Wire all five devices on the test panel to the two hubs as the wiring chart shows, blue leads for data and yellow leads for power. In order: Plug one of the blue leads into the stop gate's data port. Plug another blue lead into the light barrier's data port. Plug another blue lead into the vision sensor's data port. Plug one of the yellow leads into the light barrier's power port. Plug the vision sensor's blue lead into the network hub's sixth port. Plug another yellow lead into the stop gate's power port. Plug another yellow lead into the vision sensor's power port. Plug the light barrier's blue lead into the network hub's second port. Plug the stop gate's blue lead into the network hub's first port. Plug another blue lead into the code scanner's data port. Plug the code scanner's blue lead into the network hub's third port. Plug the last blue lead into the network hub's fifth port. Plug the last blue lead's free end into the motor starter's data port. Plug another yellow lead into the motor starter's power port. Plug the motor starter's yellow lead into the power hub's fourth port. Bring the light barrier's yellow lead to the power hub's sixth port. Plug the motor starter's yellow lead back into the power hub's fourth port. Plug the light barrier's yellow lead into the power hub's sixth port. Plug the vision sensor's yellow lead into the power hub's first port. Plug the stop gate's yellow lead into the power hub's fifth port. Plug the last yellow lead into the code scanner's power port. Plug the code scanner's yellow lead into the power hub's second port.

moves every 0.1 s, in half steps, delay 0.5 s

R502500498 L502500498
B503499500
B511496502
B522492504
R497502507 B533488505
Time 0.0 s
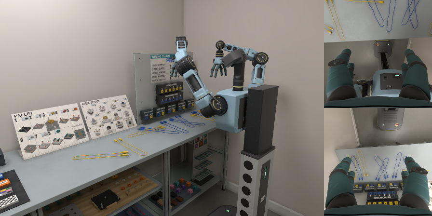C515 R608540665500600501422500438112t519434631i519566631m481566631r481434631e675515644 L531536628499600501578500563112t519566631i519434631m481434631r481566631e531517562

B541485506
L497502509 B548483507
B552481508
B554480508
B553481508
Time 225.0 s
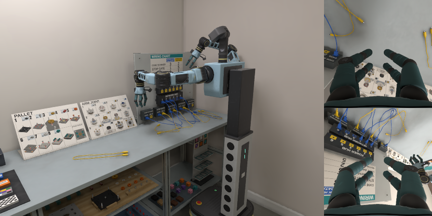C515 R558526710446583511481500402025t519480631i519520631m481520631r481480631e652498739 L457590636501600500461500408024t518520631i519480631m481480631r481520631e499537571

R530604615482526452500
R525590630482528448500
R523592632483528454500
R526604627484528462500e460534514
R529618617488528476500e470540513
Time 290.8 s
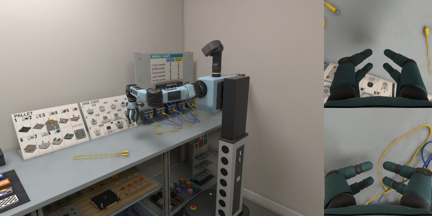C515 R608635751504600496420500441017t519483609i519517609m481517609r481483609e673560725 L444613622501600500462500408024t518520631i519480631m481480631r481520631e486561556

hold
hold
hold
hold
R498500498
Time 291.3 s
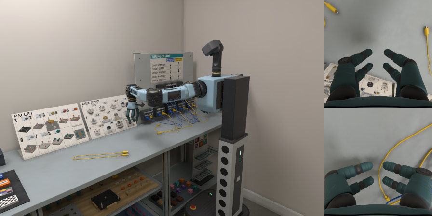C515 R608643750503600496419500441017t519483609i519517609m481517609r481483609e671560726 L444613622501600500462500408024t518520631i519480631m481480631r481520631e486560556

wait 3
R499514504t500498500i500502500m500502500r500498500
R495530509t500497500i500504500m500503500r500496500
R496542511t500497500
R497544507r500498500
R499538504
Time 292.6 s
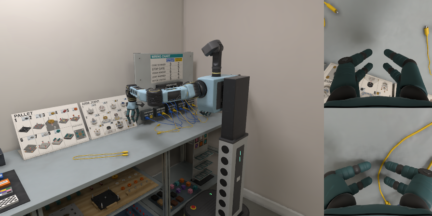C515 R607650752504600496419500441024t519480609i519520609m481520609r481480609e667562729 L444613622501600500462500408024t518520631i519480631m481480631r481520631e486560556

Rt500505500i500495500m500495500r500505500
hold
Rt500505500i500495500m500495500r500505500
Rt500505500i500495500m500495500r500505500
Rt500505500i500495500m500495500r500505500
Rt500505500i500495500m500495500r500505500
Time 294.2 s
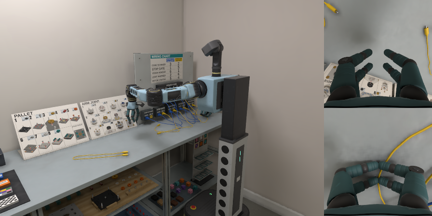C515 R606653752503600496419500441000t519494610i519507610m481507610r481493610e666563729 L444613622501600500462500408024t518520631i519480631m481480631r481520631e486560556

hold
hold
R517494489500496500500
R535488480500492500500
R557486467500488500500
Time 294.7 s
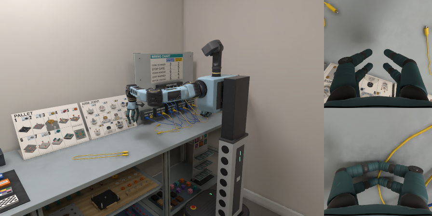C515 R606654752503600496419500441000t519496608i519506609m481505608r481494608e666563729 L444613622501600500462500408024t518520631i519480631m481480631r481520631e486560556

R572486458500486500500
R579492451500484500500
R581498449500484500500
R574502454500486500500
R565504461498488500500
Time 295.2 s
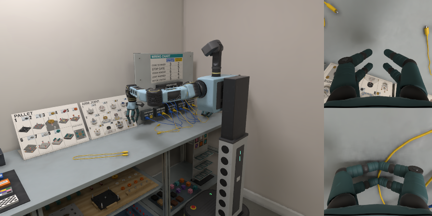C515 R611653750503600497421501438000t519496608i519506609m481505608r481494608e671562727 L444613622501600500462500408024t518520631i519480631m481480631r481520631e486560556

R550508470498490500500e534500460
R537510478
R520508487500496498500
R511504494
hold
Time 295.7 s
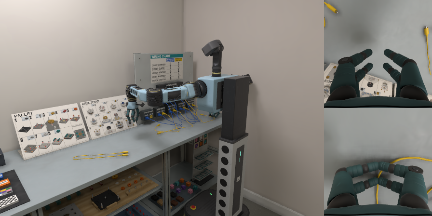C515 R625652741503600497428501431000t519496608i519506609m481505608r481494608e682561717 L444613622501600500462500408024t518520631i519480631m481480631r481520631e486560556

hold
hold
hold
Rt500505496i500491493m500492493r500509493
Rt500498498i500499496m500499497r500501497
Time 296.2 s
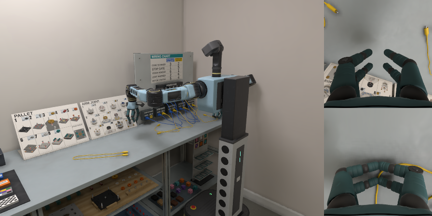C515 R631653737504600497431500428000t519496608i519506609m481505608r481494608e687561711 L444613622501600500462500408024t518520631i519480631m481480631r481520631e486561557

Rt500490500i500507500m500508500r500492500
Rt500489501i500511501m500511501r500489501
hold
Rt500496501
Ri500502500
Rt500499500
hold
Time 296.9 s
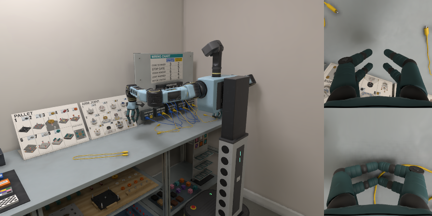C515 R631653737504600497431501428000t519492608i519507608m481507608r481492608e687561711 L444613622501600500462500408024t518520631i519480631m481480631r481520631e486561556

R502496500
R500486500
R500468500
R491450507500502502500
R477436522500504502500
R458436541500506502500
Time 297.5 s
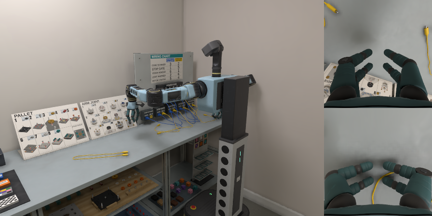C515 R631653737504600497431501428017t519483609i519517609m481517609r481483609e687561711 L444613622501600500462500408024t518520631i519480631m481480631r481520631e486561556

R441444562502508502500
R434462569502508502500
R437480565502508502500
R453502548
R472524529
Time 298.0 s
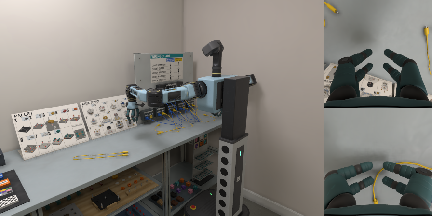C515 R630646739503600497430500429017t519483609i519516609m481517609r481483609e689560710 L444613622501600500462500408024t518520631i519480631m481480631r481520631e486561556

R488530512
R496522503
hold
hold
R502500500
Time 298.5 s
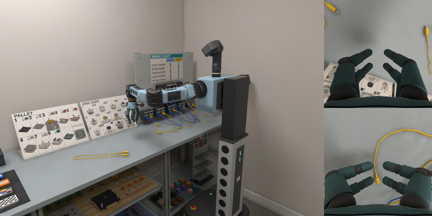C515 R617639752503600498426500432017t519483609i519516609m481517609r481483609e679561720 L444613622501600500462500408024t518520631i519480631m481480631r481520631e486561556

hold
Rt500497500i500504500m500504500r500497500
R503506504500494500500
R502512510500486500500t500497500
R499524516500478500500
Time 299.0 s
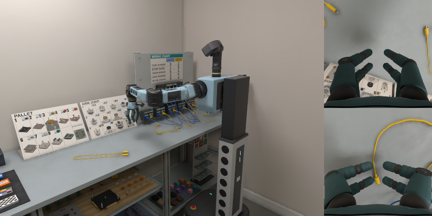C515 R616643753502600498426500433017t519483609i519516609m481517609r481483609e677561722 L444613622501600500462500408024t518520631i519480631m481480631r481520631e486561556

R497532521500474500500
R499538518500476500500
R500538512500482502500
R501532506502490502500
R502526502502494502500
hold
